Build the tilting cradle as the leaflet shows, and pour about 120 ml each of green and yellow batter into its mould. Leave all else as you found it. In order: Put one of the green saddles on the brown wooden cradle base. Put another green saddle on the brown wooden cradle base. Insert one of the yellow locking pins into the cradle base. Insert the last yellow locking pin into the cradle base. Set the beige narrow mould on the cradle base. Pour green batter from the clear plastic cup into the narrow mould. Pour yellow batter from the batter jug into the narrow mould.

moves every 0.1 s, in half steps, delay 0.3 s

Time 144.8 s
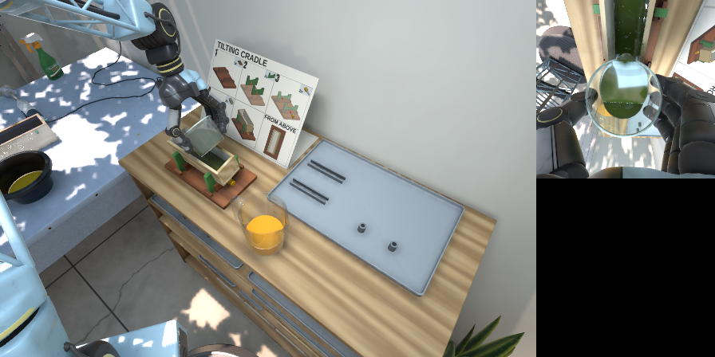C551 R450637404523596483563499578087t500441676i530547678m500552678r470544678e407512320

hold
hold
hold
hold
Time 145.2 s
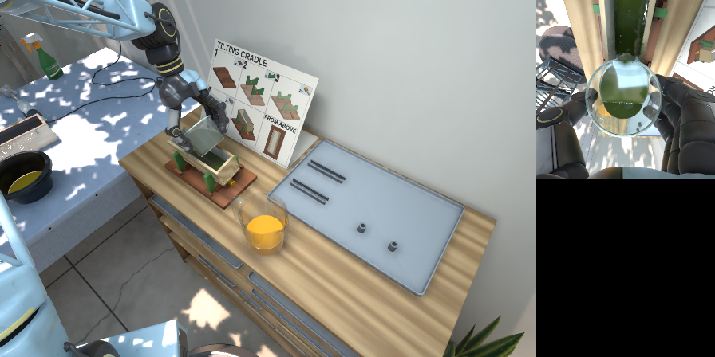C551 R450637404523596483563499578087t500441676i530547678m500552678r470544678e407512320

hold
hold
hold
hold
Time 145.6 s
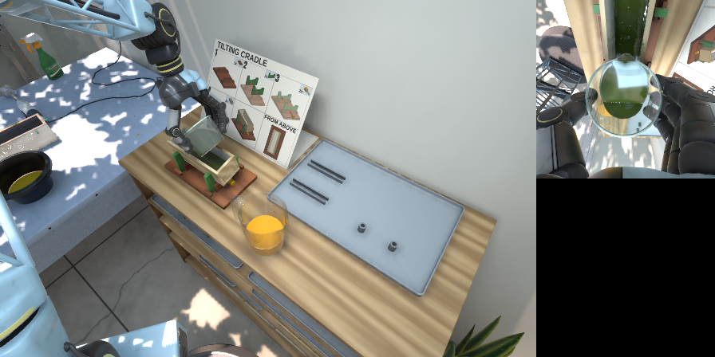C551 R450637404523596483563499578087t500441676i530547678m500552678r470544678e407512320

hold
hold
hold
hold
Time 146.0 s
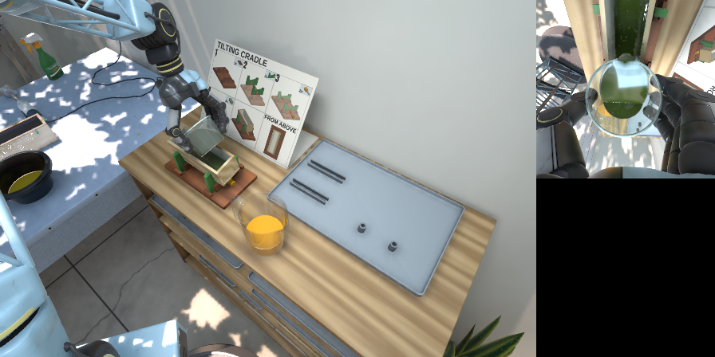C551 R450637404523596483563499578087t500441676i530547678m500552678r470544678e407512320

hold
hold
hold
hold
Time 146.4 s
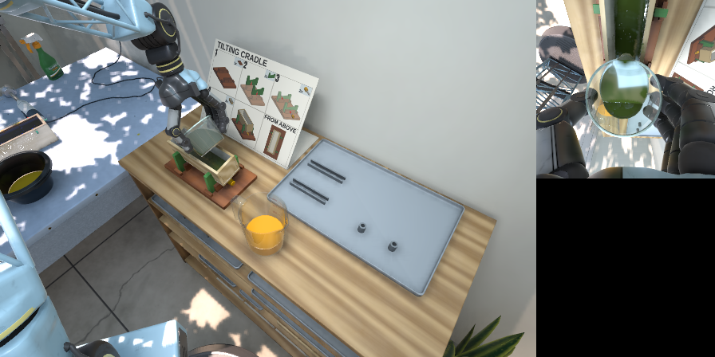C551 R450637404523596483563499578087t500441676i530547678m500552678r470544678e407512320

R502498499505500505500
R503496497511500513500
R506494493515500519500
R508494494519500522500
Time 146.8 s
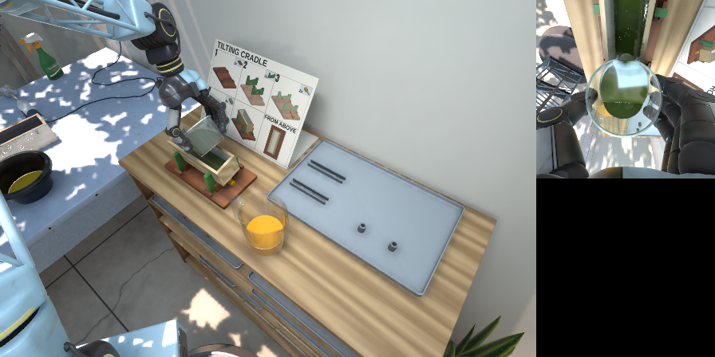C551 R450637404523596483563499578087t500441676i530547678m500552678r470544678e408512320

R508496494520500526500
R506496493521500529500
R507498496523500529500
R505500495523500527500
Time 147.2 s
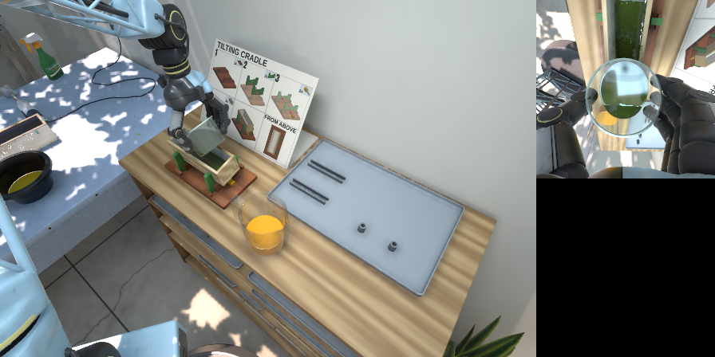C551 R451637404509599494563499578087t500441676i530547678m500552678r470544678e417506313

R506500493523500527500
R506500493523500529500
R508502492521500529500
R510504493522500527500
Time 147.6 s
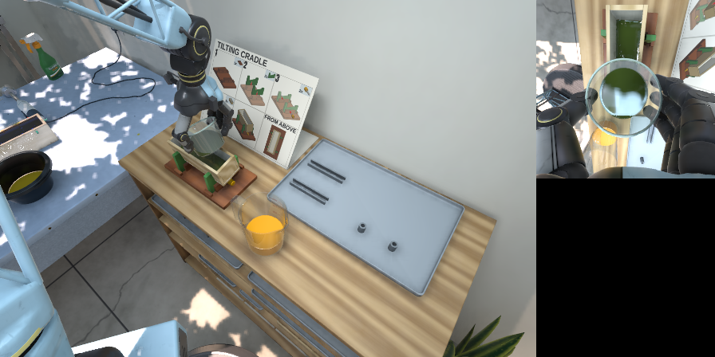C551 R452637403489599511563498578087t500441676i530547678m500552678r470544678e428501306

R508506492520500524500
R508506492518500524500
R508506494515500521500
R508504494512500516500
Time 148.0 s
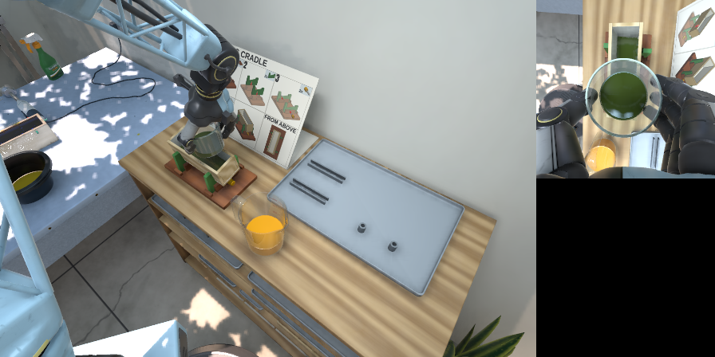C551 R453638402471592526563498577087t500441676i530547678m500552678r470544678e438500302

R505502495509500511500
R503502497506500508500
hold
hold
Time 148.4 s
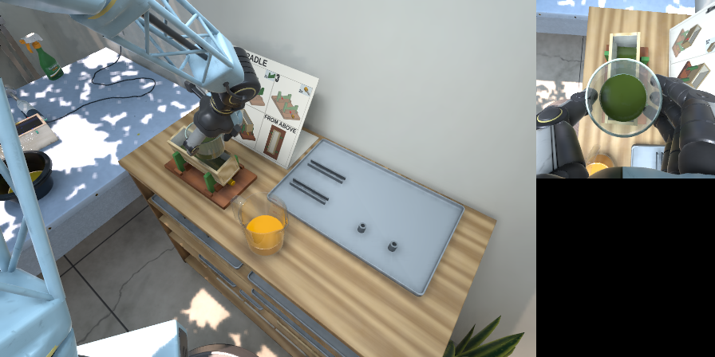C551 R454638401459584535563498577087t500441676i530547678m500552678r470544678e444500302

hold
R510496494
R522492488
R544484475
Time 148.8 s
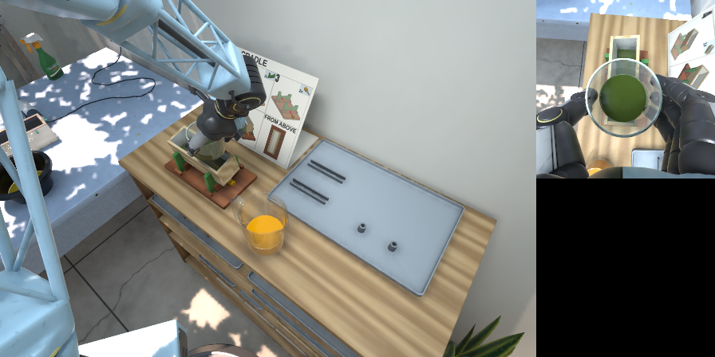C551 R455639401457583537563498577087t500441676i530547678m500552678r470544678e444500303

R562480465
R573478460
R576480459
R576486457
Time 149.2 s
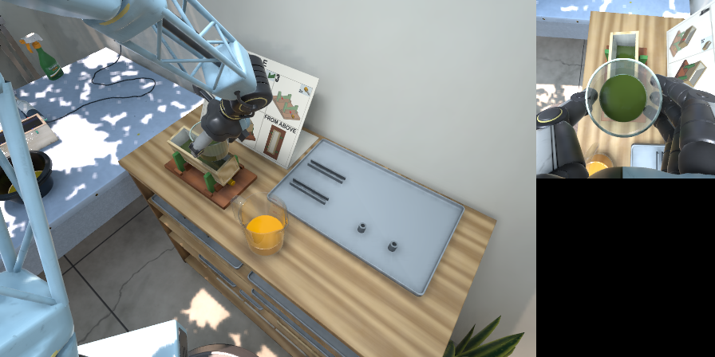C551 R461637397457583537563498577087t500441676i530547678m500552678r470544678e447499300

R579490456
R579494456
R579496456
R577498455
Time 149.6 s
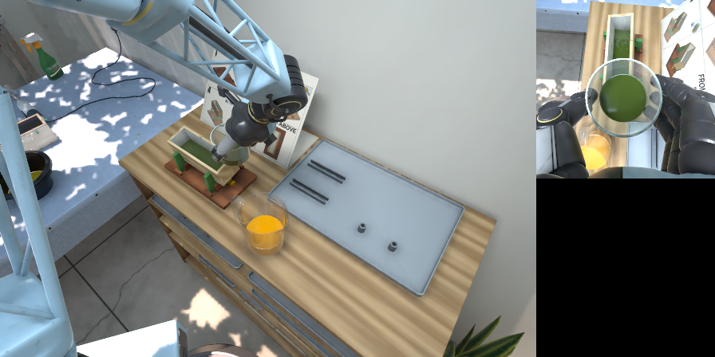C551 R478633388457582537564498577087t500441676i530547678m500552678r470544678e451499296

R578498453
R578498453
R574500452
R570502449
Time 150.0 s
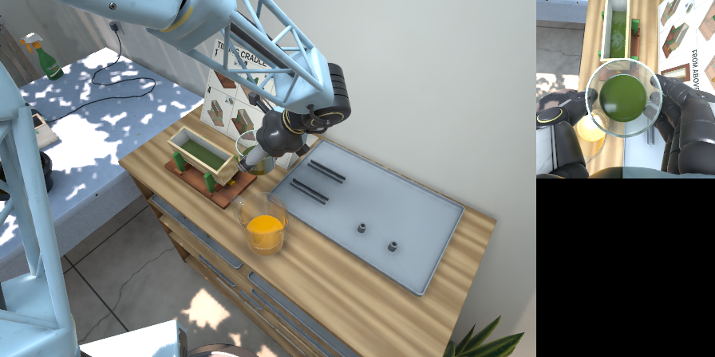C551 R494632378457582537563498577087t500441676i530547678m500552678r470544678e457500296

R567504446
R564508441
R562512436
R558514433e528510504
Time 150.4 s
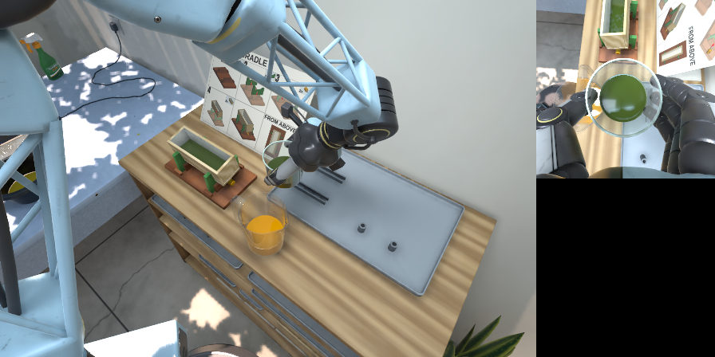C551 R510632367457582537563498577087t500441676i530547678m500552678r470544678e464501296

R555516430
R551516429
R551516429
R551516429
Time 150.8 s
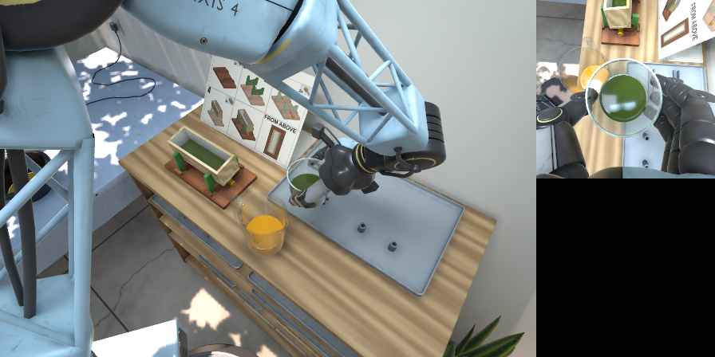C551 R523635353457582537563498577087t500441676i530547678m500552678r470544678e471504296

R551518429
R551518429
R552518427
R547520428
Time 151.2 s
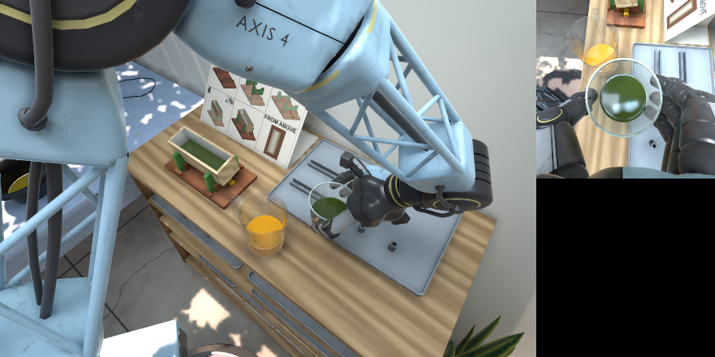C551 R534639337457582537563498577087t500441676i530547678m500552678r470544678e479506294

R543524427
R538530432
R531538434
R522548438
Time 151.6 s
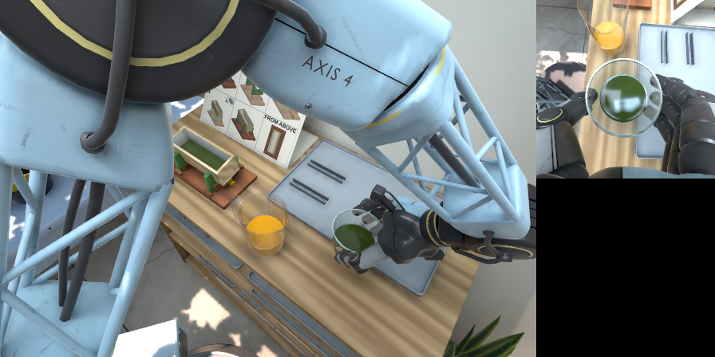C551 R544643322457582537563498577087t500441676i530547678m500552678r470544678e488510293

R514556442
R508564448e544532506
R506570458
R502572469
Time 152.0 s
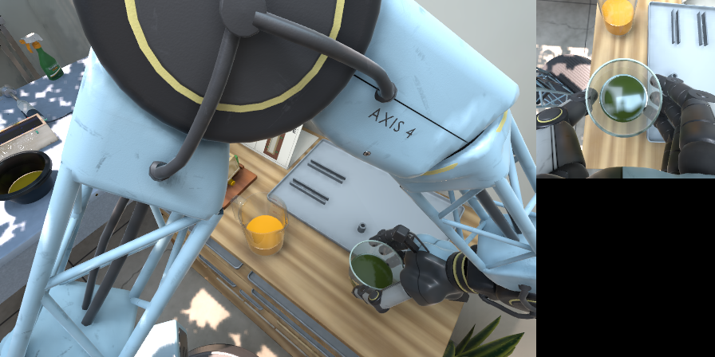C551 R550652307457582537563498577087t500441676i530547678m500552678r470544678e499516291

R502568478
R500550485
R500532494
R501518496
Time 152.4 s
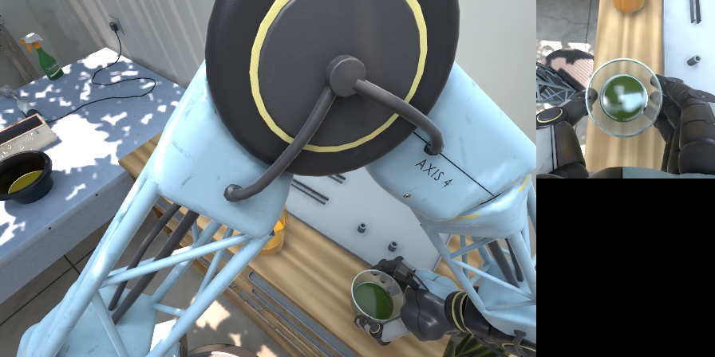C551 R551668299457582537563499577087t500441676i530547678m500552678r470544678e509524292

R501512498
R500510500
R500508500
R500504500
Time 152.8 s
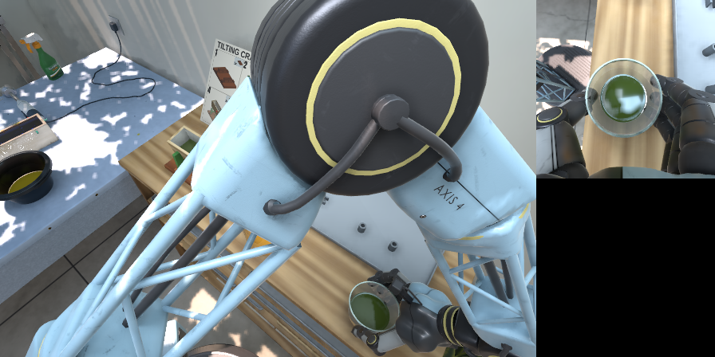C551 R552674298457582537563499577087t500441676i530547678m500552678r470544678e512527293

hold
hold
Rt500507501i500497500m500498500r500497500
Rt500499501i500507501m500506501r500508501
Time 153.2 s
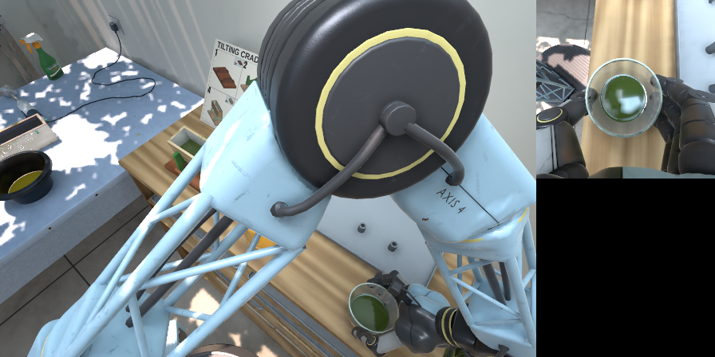C551 R552676298457583537563499577087t500441676i530547678m500552678r470544678e512528293

Rt500489501i500518500m500515500r500520500
Rt500487500i500520499m500516500r500521500
Ri500516499m500512499r500518499
hold
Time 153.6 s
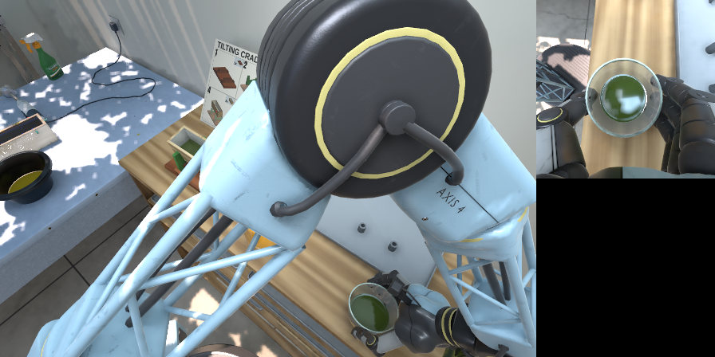C551 R552676298457583537563499577091t500440676i530551679m500555679r470548679e512528293

hold
Ri500501500
hold
hold
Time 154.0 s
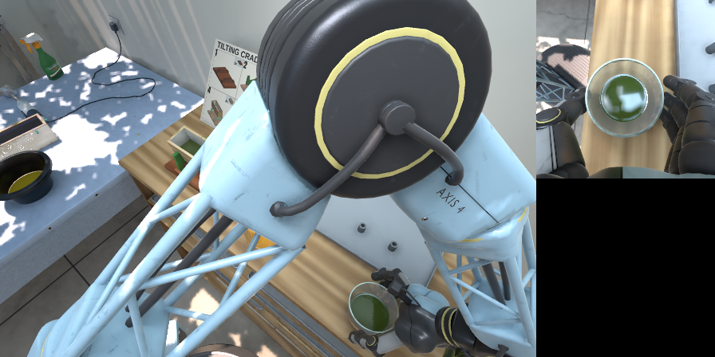C551 R552676298457583537563499577117t500429676i530569678m500569678r470568679e512528293

Rt500497500i500502500m500503500r500503500
R499498498t500494500i500506500m500506500r500506500
R499496498t500497500i500503500m500503500r500503500
R501490496t500495500i500505500m500504500r500504500
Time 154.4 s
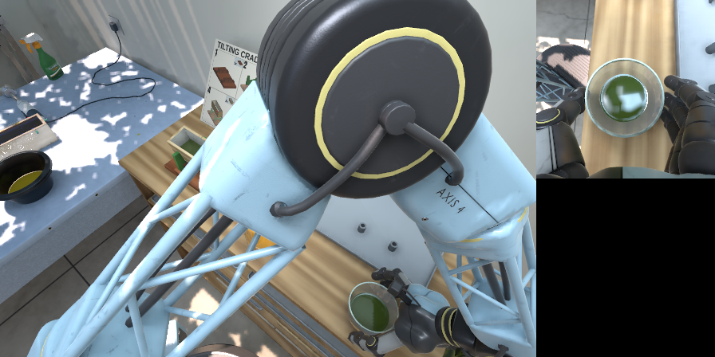C551 R552676298457583537563499577118t500428676i530570678m500569678r470569678e512528293

R506482493t500493500i500506500m500506500r500506500
R511472491499500502500i500507500m500507500r500507500
R513462489
R514458487
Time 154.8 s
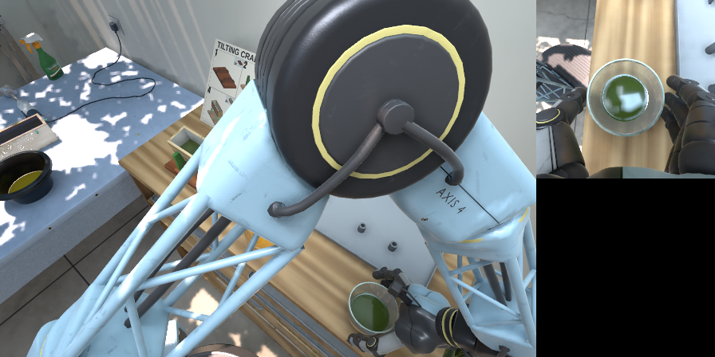C551 R552674297457583537563498577128t500423676i530575678m500574678r470574679e512527292

R512458487499500502500
R512460487e489490495
R511468491e492492498
R506478493
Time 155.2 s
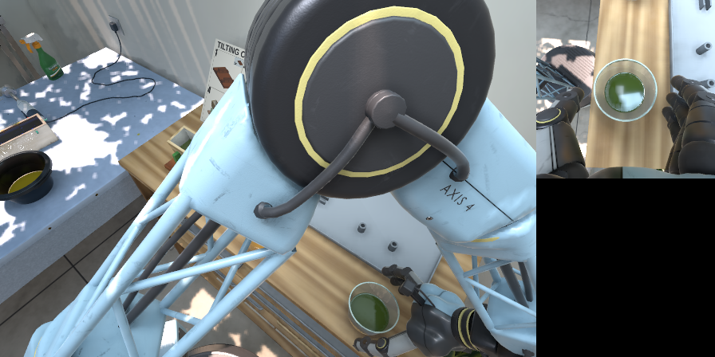C551 R555666295457582536564499577139t500418676i530581678m500580678r470580678e509524290

R504488495
hold
R500498500
hold
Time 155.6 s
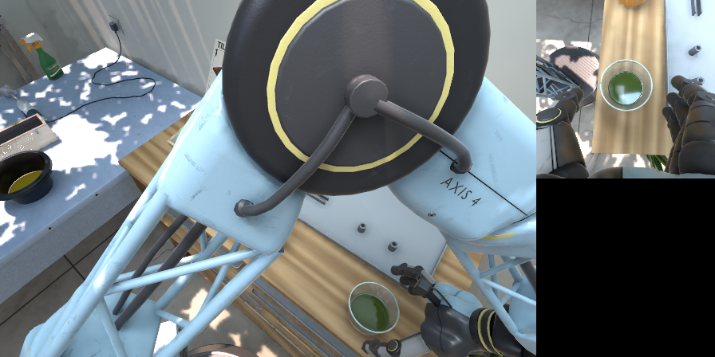C551 R557660293456582536564500577140t500417676i530581678m500580678r470580678e508522289

hold
R495494505499500498500t500497500i500503500m500503500r500503500
R487484511495502495500t500495500i500505500m500505500r500505500
R474468520491500489500
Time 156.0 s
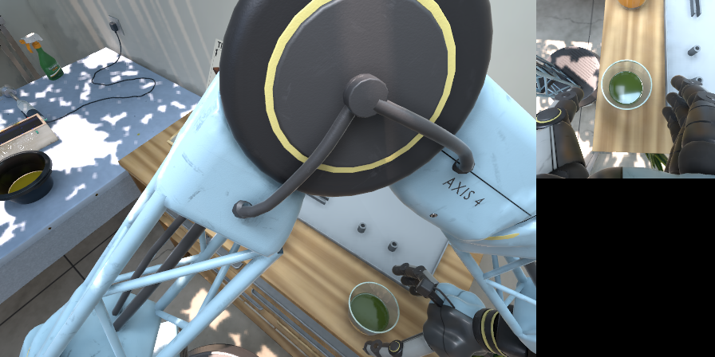C551 R557660292456582536563500577140t500417676i530581678m500580678r470580678e508522289

R466456526488500484500
R462448533485500481500
R457448534483500481500
R454456537483498479500
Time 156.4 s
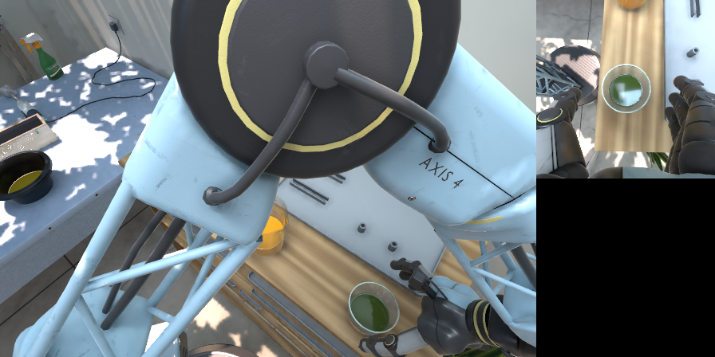C551 R553655295461586533564500577149t500413676i530586678m500585678r470585678e496514290

R451464540483498479500
R448472546483498481500e406456472
R443480548483498481500e419462454
R443484548483498479500e429466449
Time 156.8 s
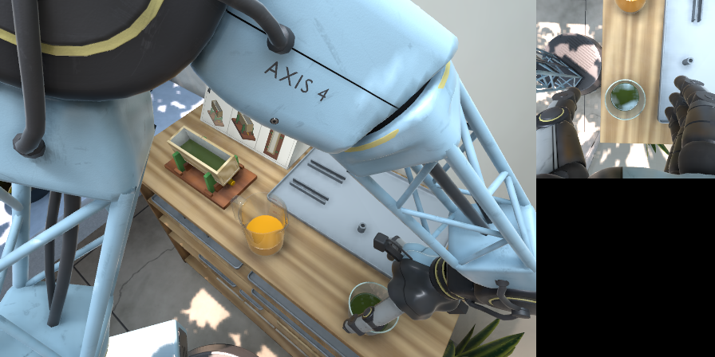C551 R544646303475594522564499577150t500412676i530586678m500586678r470586678e473502288

R443486548483498479500e438472455
R443488548485498479500
R445488547485498481500
R443488546485498481500
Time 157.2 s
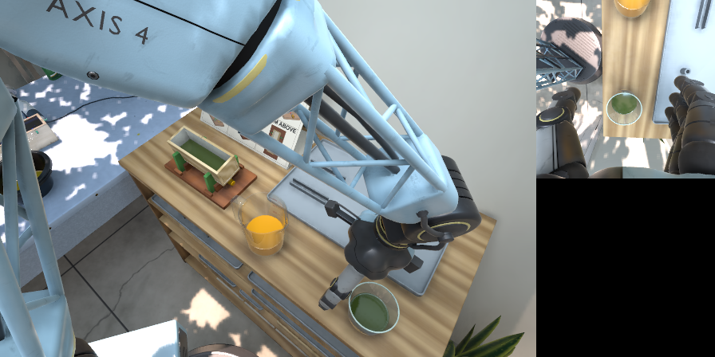C551 R533642313489599509563500578150t500412676i530586678m500586678r470586678e457494279

R441488546485498479500
R441488546483498479500
R441488546483500479500
R443490548483500479500
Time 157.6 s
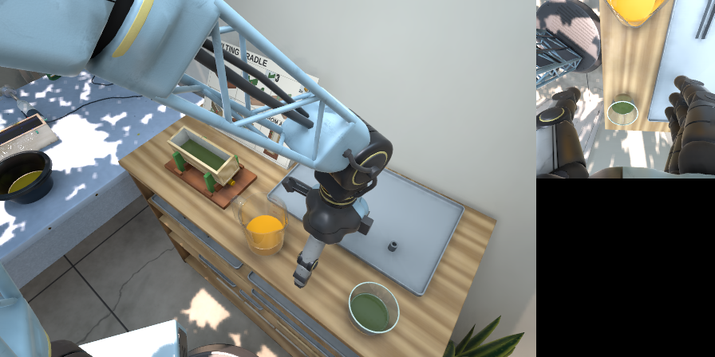C551 R521639323504600497562499578150t500412676i530586678m500586678r470586678e446492276

R443492548485498481500
R443494546485498481500e482506526
R444498544483498479500e482508534
R446502543483498479500
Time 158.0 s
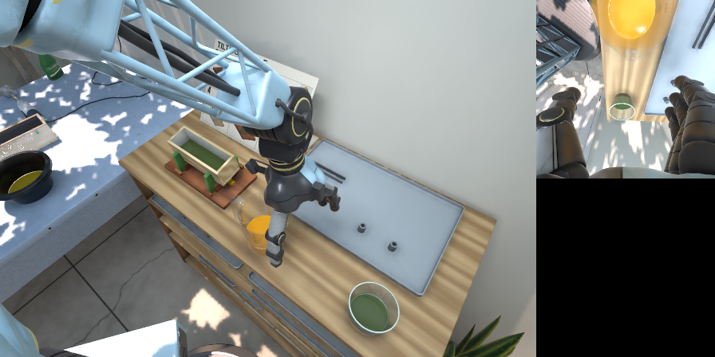C551 R509637332520597485561499579150t500412676i530586678m500586678r470586678e440491278

R446506545485498479500
R448508544485498479500
R449510542483498479500
R452518538485496481500
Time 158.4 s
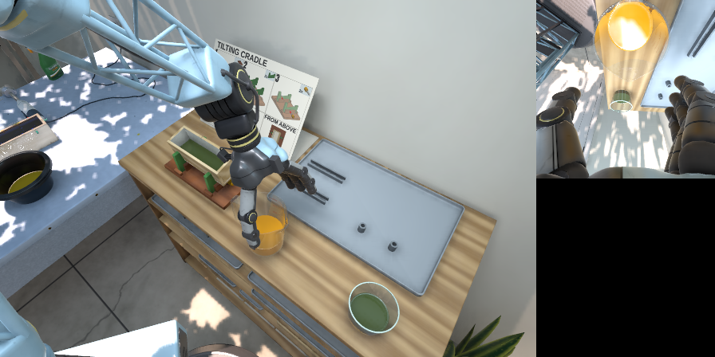C551 R498636342535590475560499580150t500412676i530586678m500586678r470586678e435494287

R454524537485496481500
R463534527486498482500
R473542523488500482500
R482538514491500487500
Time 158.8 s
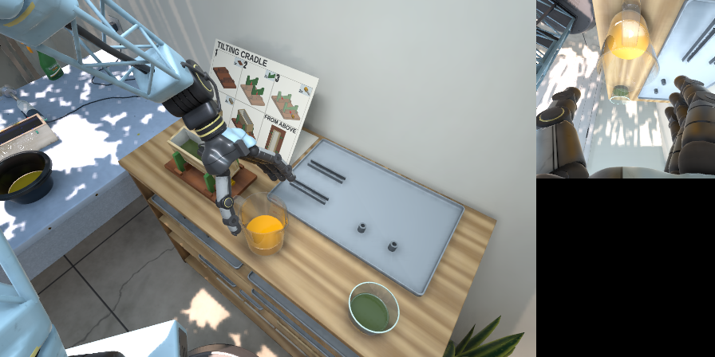C551 R487639351548581466559500581150t500412676i530586678m500586678r470586678e428499302

R489528509494498492500
R495514503
hold
hold
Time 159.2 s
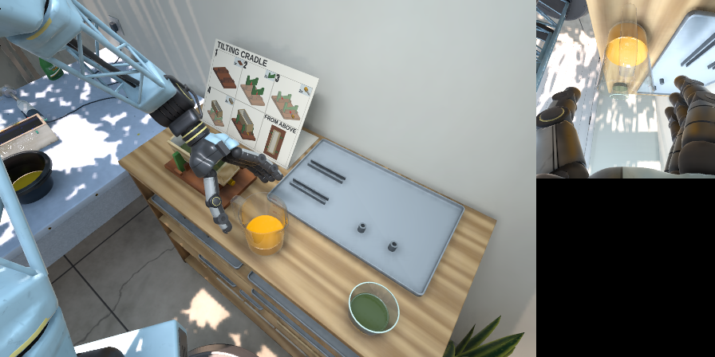C551 R482646355557571459558500581150t500412676i530586678m500586678r470586678e422506315

hold
R502504499t500501500i500499500m500499500
R507508496t500505500i500496500m500495500r500496500
R515518492i500496500
